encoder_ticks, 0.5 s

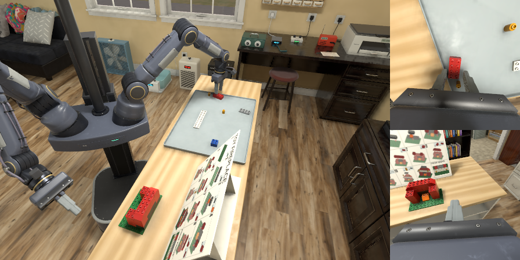R joints -19 41 -20 108 -66 -32 32, 578 -45 127, 61 59 -53, 69 -72 0, 0. L joints 97 30 -15 76 17 56 -80, -70 694 59, 0 0 -100, 58 -81 0, 40. Torso joints 530. Base. Camera 1012 210 765, -72 22 -66, 29 96 0
1832,2519,1820,3280,1299,1685,2411,0,3148,2392,1876,2918,2239,2686,1138,40,530,0,0,2048

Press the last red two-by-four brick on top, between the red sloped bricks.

1832,2519,1820,3280,1299,1685,2411,1,3147,2413,1881,2914,2241,2668,1131,40,530,0,0,2048
